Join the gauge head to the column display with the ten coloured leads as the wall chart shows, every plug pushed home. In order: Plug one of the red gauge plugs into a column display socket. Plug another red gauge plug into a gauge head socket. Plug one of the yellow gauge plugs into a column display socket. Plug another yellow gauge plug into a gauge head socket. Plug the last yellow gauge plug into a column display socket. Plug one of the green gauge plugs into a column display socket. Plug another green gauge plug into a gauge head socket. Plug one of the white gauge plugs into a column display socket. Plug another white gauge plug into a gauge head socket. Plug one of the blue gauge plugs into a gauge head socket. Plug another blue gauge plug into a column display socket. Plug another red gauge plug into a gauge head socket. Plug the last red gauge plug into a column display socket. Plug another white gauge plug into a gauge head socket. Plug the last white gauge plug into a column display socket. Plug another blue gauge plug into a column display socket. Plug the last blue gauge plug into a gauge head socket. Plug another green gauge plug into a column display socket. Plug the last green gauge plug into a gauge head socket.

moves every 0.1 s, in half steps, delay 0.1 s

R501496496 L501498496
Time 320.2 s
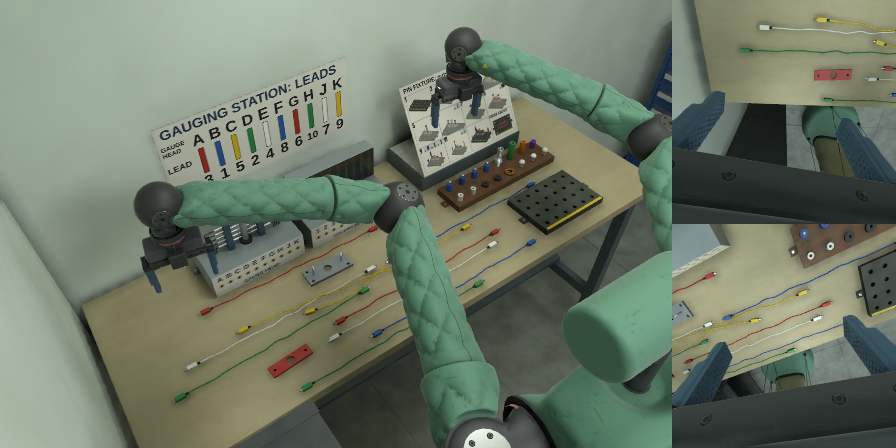C546 R563739569500600501593500536110e672718513 L403737437500600501593499537110e518722468

L499498496
B503499499
B506497499
R498500500 B508495498
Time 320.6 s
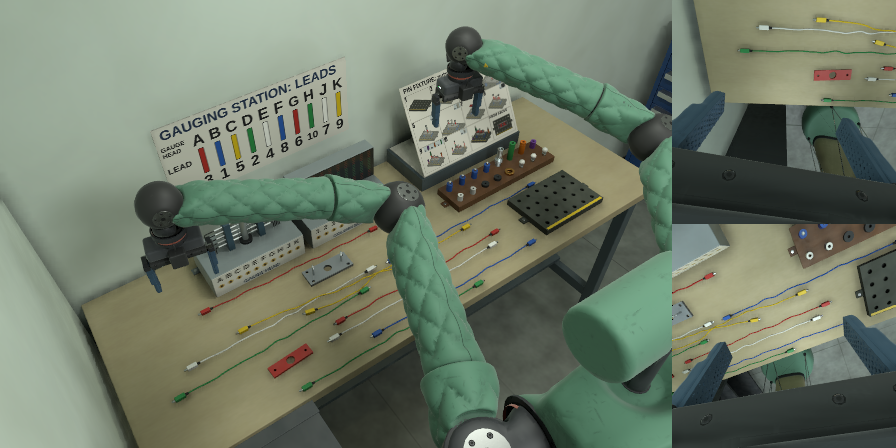C546 R563738570500600501593500536110e672718514 L403737438500600501593499536110e518722469

B510494498
B513494497
B515492496
B517491496
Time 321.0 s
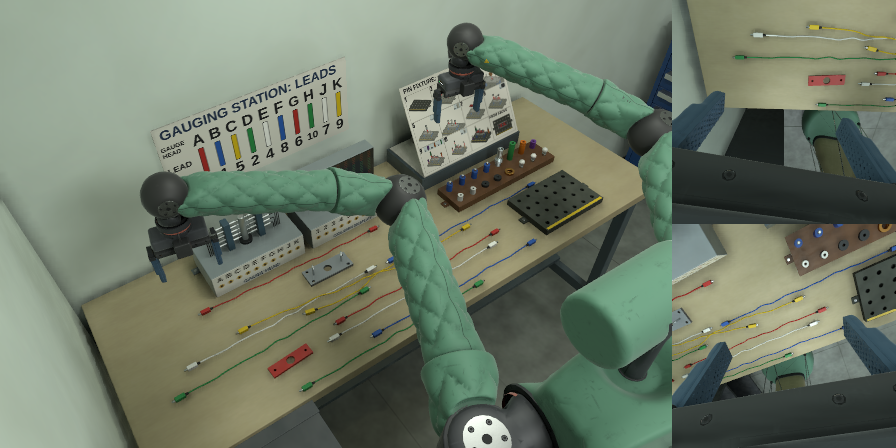C546 R566739576500600501594500535110e674718519 L405737446500600500594499535110e520722476

B520490496
B521489495
B523487495
B524487495
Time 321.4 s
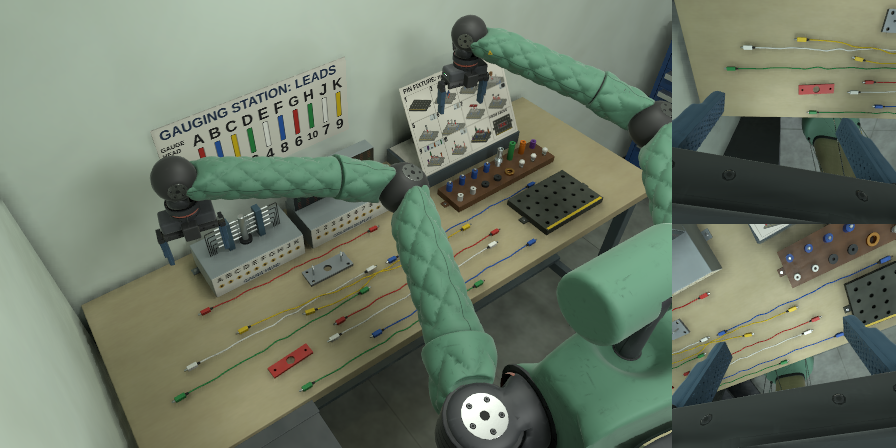C546 R570739587500600501594500534110e678719528 L407738458500600500594499534110e523722487

B525487494
B526486494
B526486494
B527486494
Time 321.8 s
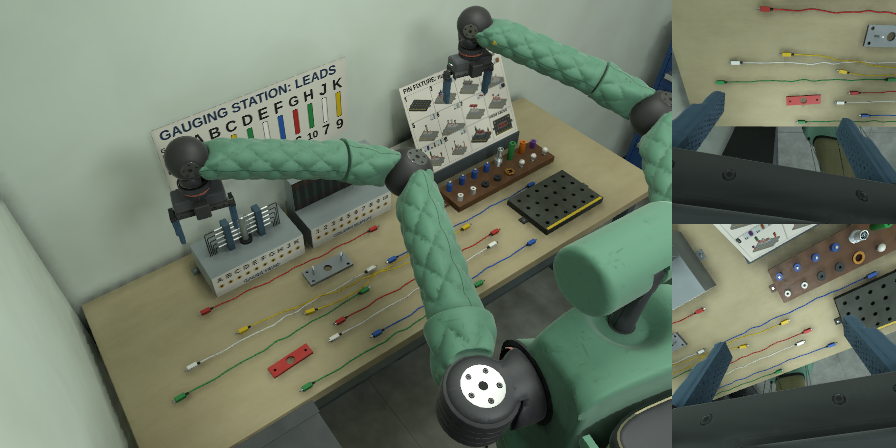C546 R575739599500600501595500532110e682718539 L411737474500600501595500533110e527722500

B526486494
B525486494
B524487494
B524488494
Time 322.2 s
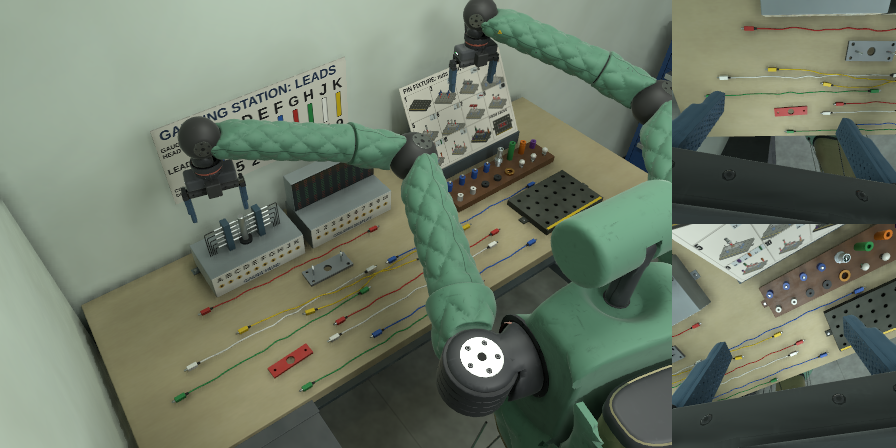C546 R582739612500600501595500530110e687718550 L415737490500600500595500531110e531722514

B523488495
B521489496
B519489496
B517491496
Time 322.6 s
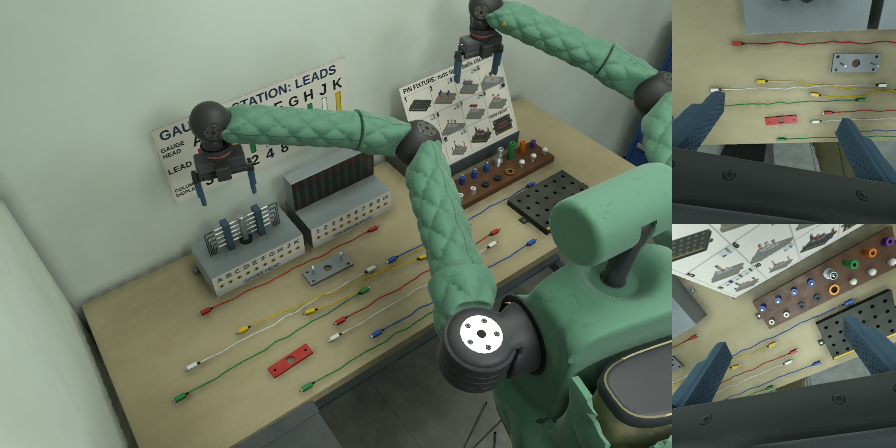C546 R586739623500600501596500529110e691718559 L418737502500600500595500530110e535722525

B516492496
B513493497
B510494498
B508496498
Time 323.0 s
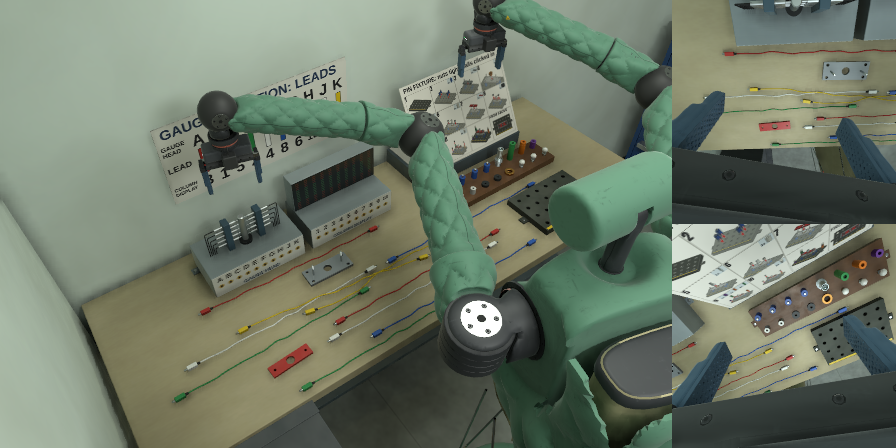C546 R590739629500600501596500528110e694718564 L420737510500600500596500529110e537722532

B505497498
hold
R499496496
hold
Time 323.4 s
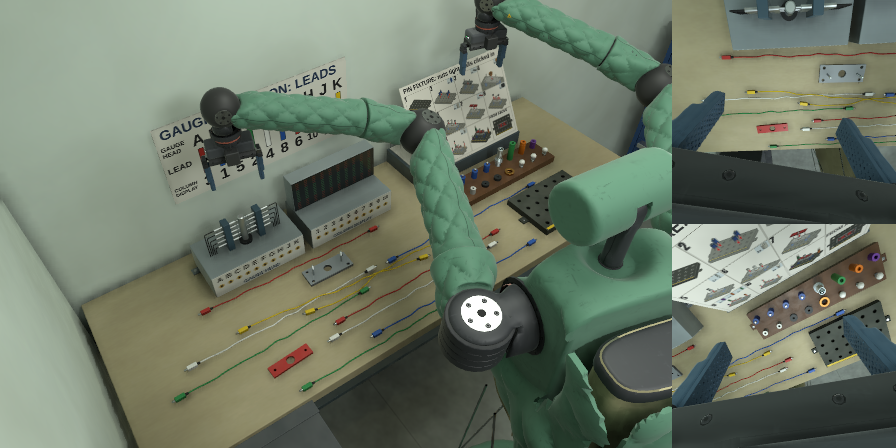C546 R591739631500600501596500528110e695718566 L421737512500600500596500529110e538722534

hold
hold
hold
L500496494
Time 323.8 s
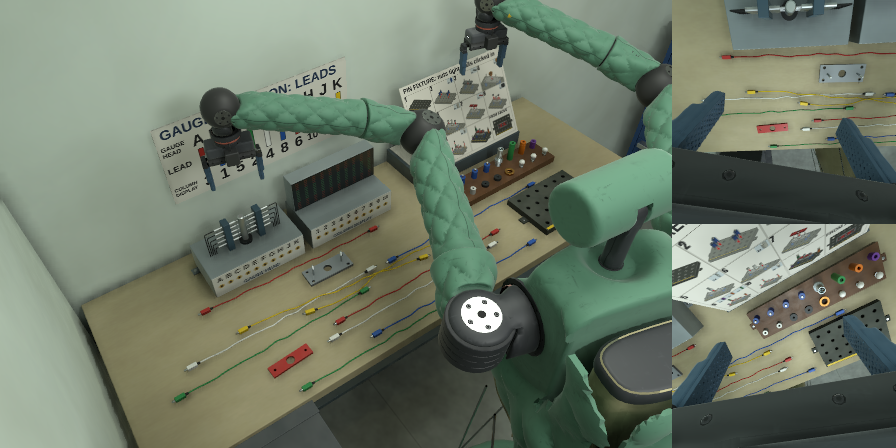C546 R591739631500600501596500528110e695718566 L421737512500600500596500529110e538722534

L501488480495498503500
L502478459488494505500
L503466439484490506500
L506452419479486509500
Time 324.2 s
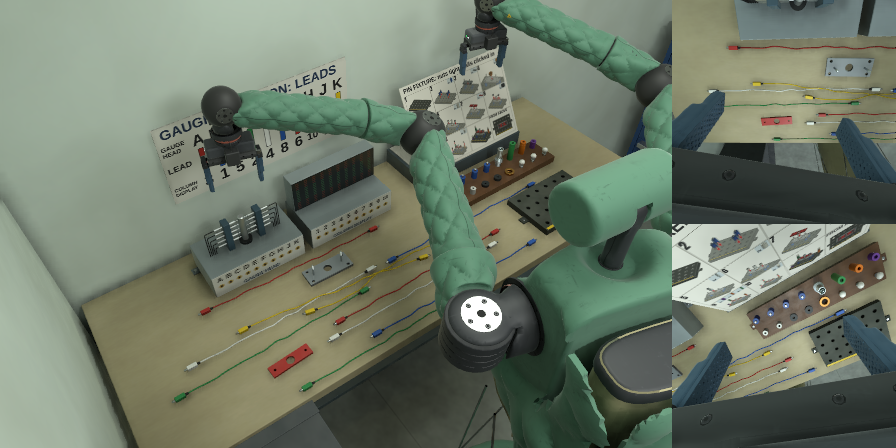C546 R591739630500600501596500528110e695718566 L422733505497600493595505532110e537723534

R499496496 L514438403472482512500
L525426391466480512500e498516501
L539414378462476511500
L554406373460472511500
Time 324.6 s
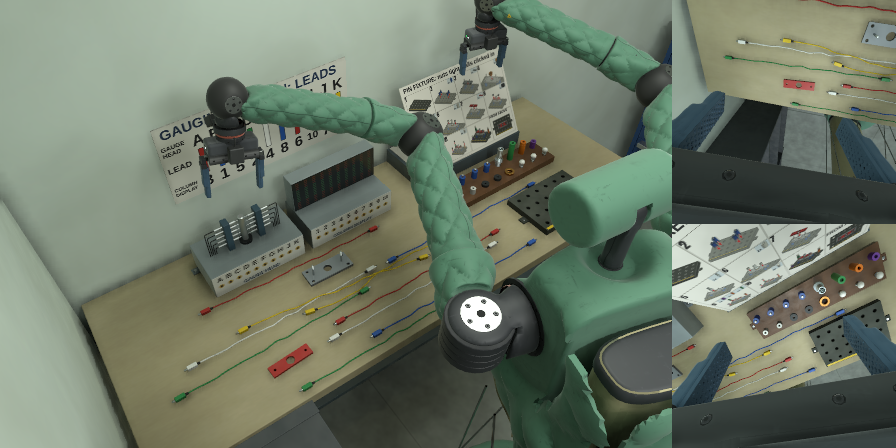C546 R591739630500600501596500528110e695719566 L427718483491595471588521543110e536724534

L571398372458470510500
L589392374459468508500
L607390378459466508500
L621396388461464507500
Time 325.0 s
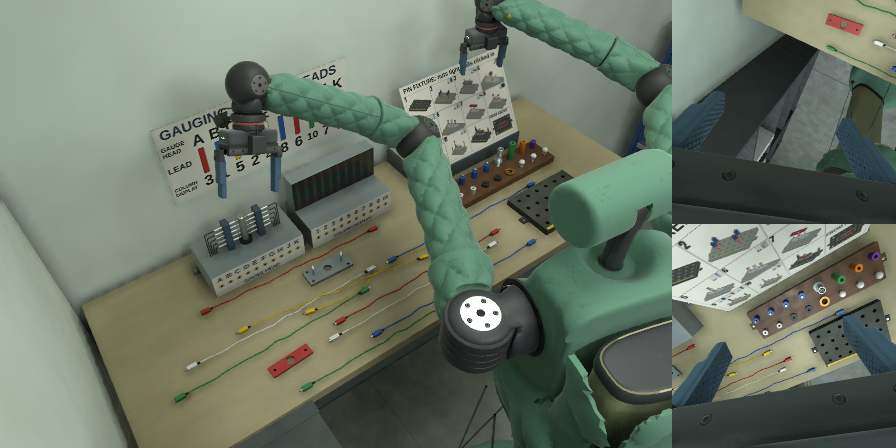C546 R591739630500600501596500528110e695719566 L445696456495582443574541553110e534727534

L627404404464464503500
L632412420467464500500
L634420433469466499500
L627434447476468498500
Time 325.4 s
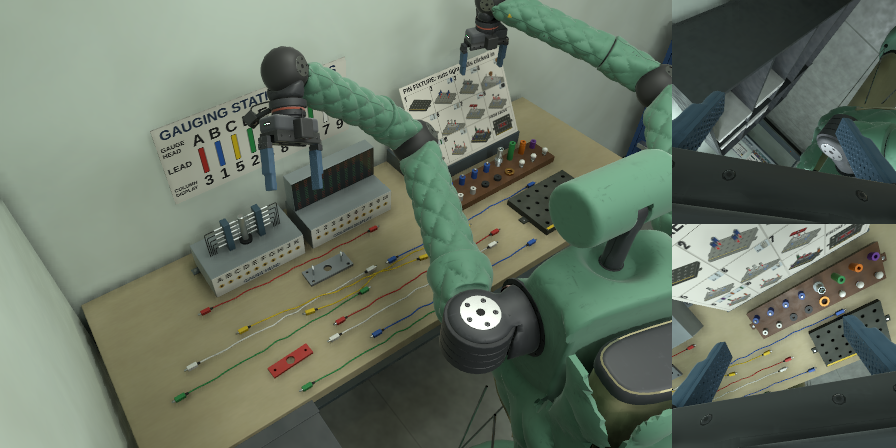C546 R591739630500600501596500528110e695719566 L473678439509567426559556558110e533730534

L617446459480470497500
L603458466482474498500
L585468474486478497500
L564476483490484498500
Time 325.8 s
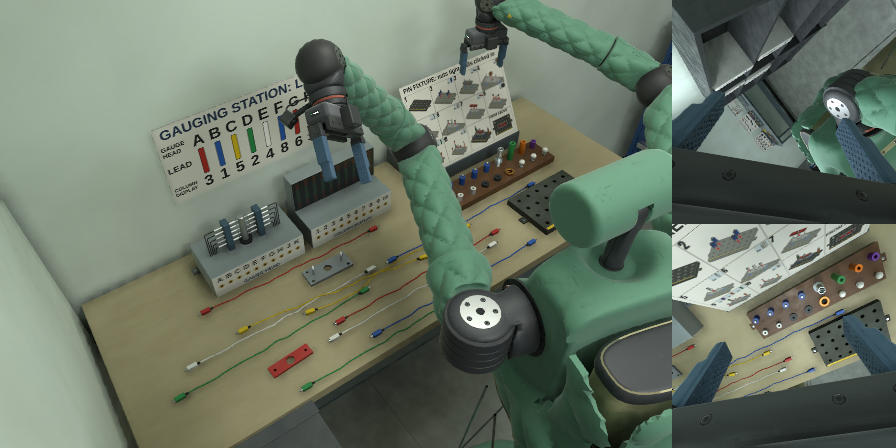C546 R591739630500600501596500528110e695719566 L496669432523558422549562561110e533733534

L540484489495490497500
L518492494497494497500
L503498495
hold
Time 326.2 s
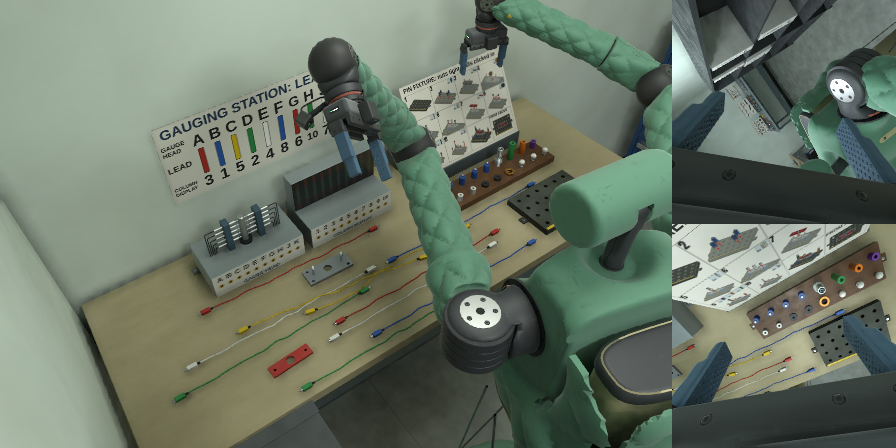C546 R591739630500600501596500528110e695719566 L501667431528555422547564561110e532734534

hold
hold
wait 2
L498496493
hold
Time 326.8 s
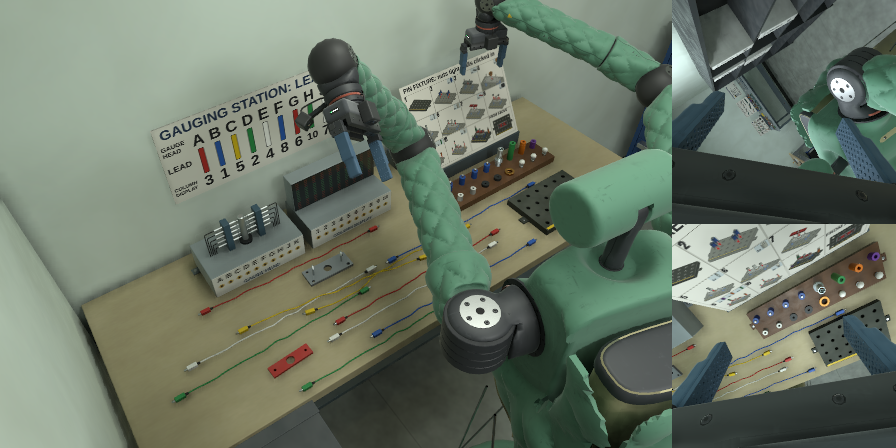C546 R591739630500600501596500528110e695719566 L501667431528555422547563561110e532734534

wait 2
L497498495
hold
L497496495
L500496494500500502500
L500494494500498502500
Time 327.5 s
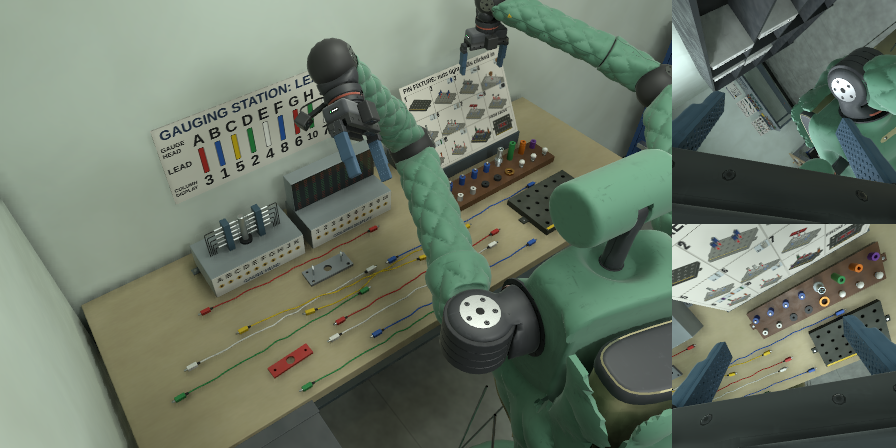C546 R591739630500600501596500528110e695719566 L501666431528555422547564561110e532733534

L500492494500498502500
L498490491500498502500
L498490491499498504500e482518498
L500490490499498504500e480524499
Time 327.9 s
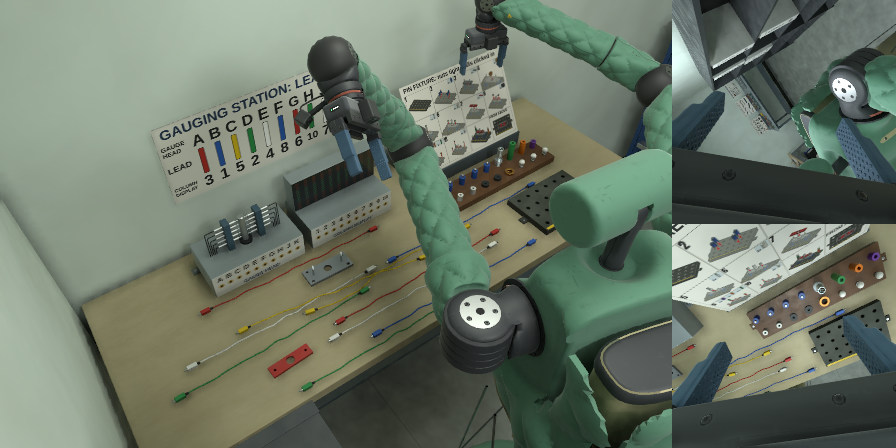C546 R591739630500600501596500528110e695718566 L501665430528555422545565562110e529733534

L500488490499498504500e480524499
L500486490497496503500e476520496
L500484490497496505500e474520496
L502482490497496505500e476518496
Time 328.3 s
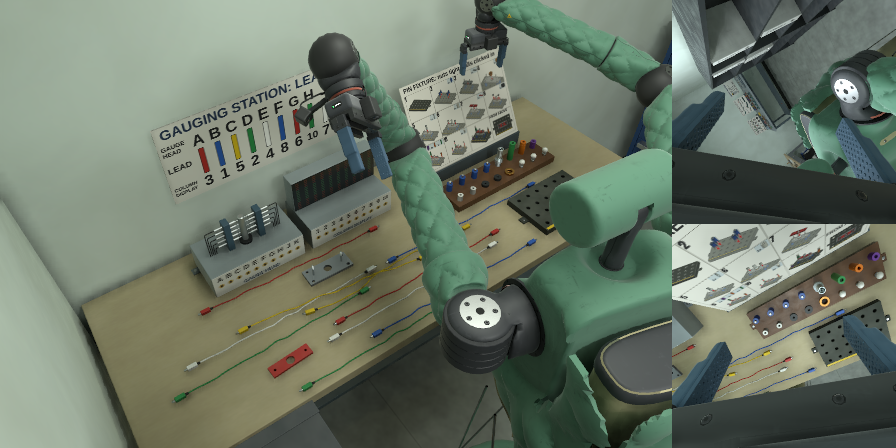C546 R591739630500600501596500528110e695718566 L502662429528555421541567561110e523733533

L503482488497496505500e470520495
L503480488497494505500e465520493
L503480488497494505500e463522493
L503478488496494507500e461516490
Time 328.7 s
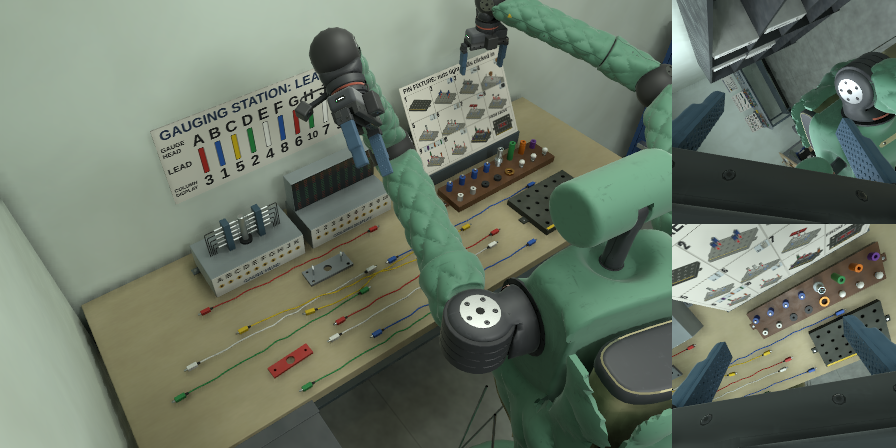C546 R591739630500600501596500528110e695719566 L503659428528554421536570561110e515732531

L505476489494494507500e465518491
L507476489494494507500e461522490
L509476490494494507500e458520487
L509474490494492507500e449518483
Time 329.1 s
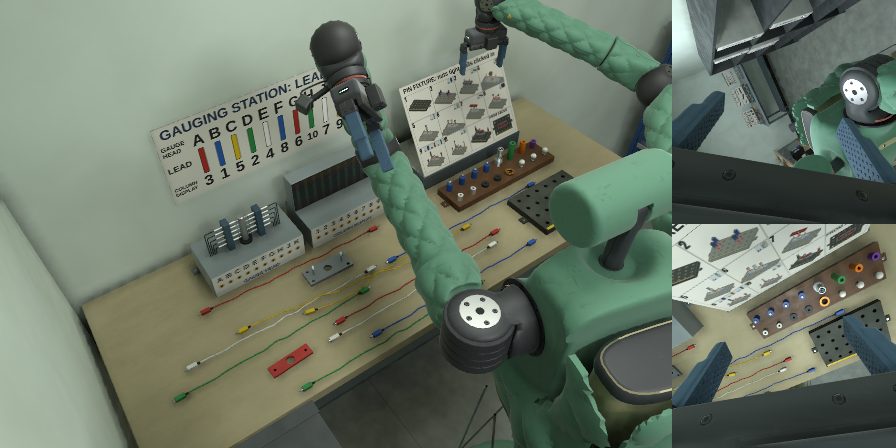C546 R591739630500600501596500528110e695718566 L505654426529553420530575560110e506732528

L509474490492492506500e452522484
L510474492492492508500e449522481
L512472495492492508500e446520478
L514470495490490508500e446518476
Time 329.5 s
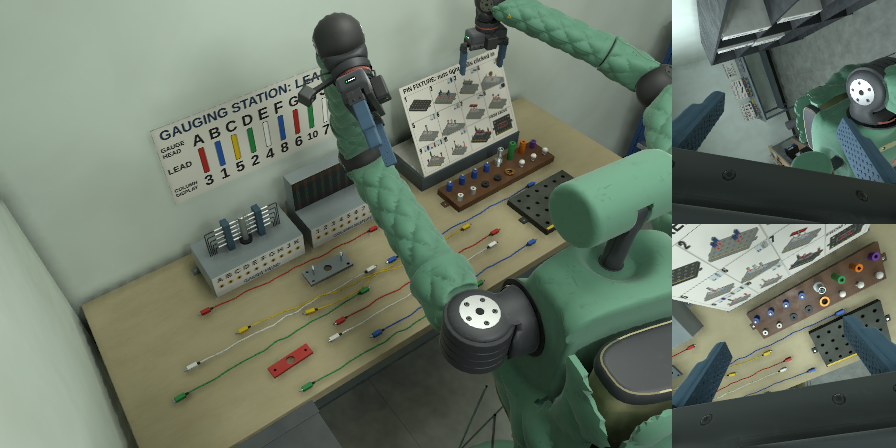C546 R591739630500600501596500528110e695718566 L507649425530550419522579557110e495731523

L514472495490490508500e448522477
L515472498490490508500e443524473
L515470500488490507500e442518469
L514470501488488507500e440518466
